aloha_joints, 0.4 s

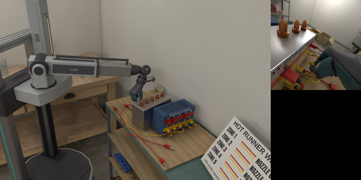R joints -34 83 194 -34 -110 148, 618 233 939, 22 -17 -96, -40 -91 7, 0, tips 23 42 122, 16 62 122, 7 32 70, -8 29 64, -17 31 57. Torso joints 704. Base. Camera 1206 -1182 1884, -35 80 -48, 92 40 1
[-0.589, 1.447, 0.194, -0.598, -1.920, 2.587, 0.00, 0.023, 0.042, 0.122, 0.016, 0.062, 0.122, 0.007, 0.032, 0.070, -0.008, 0.029, 0.064, -0.017, 0.031, 0.057, 0.704, 0.000, 0.000, 0.000]

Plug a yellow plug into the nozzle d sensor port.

[-0.576, 1.439, 0.193, -0.608, -1.913, 2.577, 0.00, 0.017, 0.062, 0.112, 0.020, 0.040, 0.115, 0.007, 0.032, 0.070, -0.008, 0.029, 0.062, -0.016, 0.031, 0.057, 0.704, 0.000, 0.000, 0.000]
